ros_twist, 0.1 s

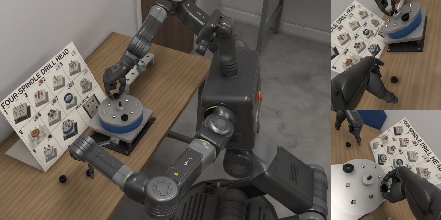R 473 16 132, 0 0 -100, 87 50 0, 8, tips 5 30 124, 24 61 125, 7 45 69, -10 42 62, -22 41 56. L 484 313 68, 0 0 -100, -53 85 0, 72, tips 15 12 123, 15 -106 124, 6 -44 74, -10 -40 66, -21 -39 60. Camera -45 1357 1391, 17 -71 -68, -97 -23 0

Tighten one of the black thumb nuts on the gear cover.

right_twist: {linear: {x: 0.000, y: 0.000, z: 0.000}, angular: {x: 0.00, y: 0.00, z: 0.00}}
right_gripper: {position: 0.000}
right_thumb: {thumb_x: 0.000, thumb_y: 0.000, thumb_z: 0.000}
right_index: {index_x: -0.013, index_y: 0.002, index_z: 0.005}
right_middle: {middle_x: 0.000, middle_y: 0.000, middle_z: 0.000}
right_ring: {ring_x: 0.000, ring_y: 0.000, ring_z: 0.000}
right_little: {little_x: 0.000, little_y: 0.000, little_z: 0.000}
left_twist: {linear: {x: 0.000, y: 0.000, z: 0.000}, angular: {x: 0.00, y: 0.00, z: 0.00}}
left_gripper: {position: 0.072}
left_thumb: {thumb_x: 0.000, thumb_y: 0.000, thumb_z: 0.000}
left_index: {index_x: 0.000, index_y: 0.000, index_z: 0.000}
left_middle: {middle_x: 0.000, middle_y: 0.000, middle_z: 0.000}
left_ring: {ring_x: 0.000, ring_y: 0.000, ring_z: 0.000}
left_little: {little_x: 0.000, little_y: 0.000, little_z: 0.000}
